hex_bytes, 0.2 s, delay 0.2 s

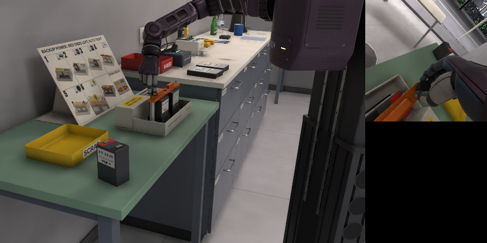R -86 336 1171, 0 100 1, -2 1 -100, 19, tips 14 24 104, 19 55 105, 4 57 105, -8 35 48, -18 34 44. Base. Camera 484, 1 35 94, 100 -4 0

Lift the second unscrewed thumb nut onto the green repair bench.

7FB7F87E87EF7F13AAF268008008008008008008008008007F480B7F87FD80C7F3800800800
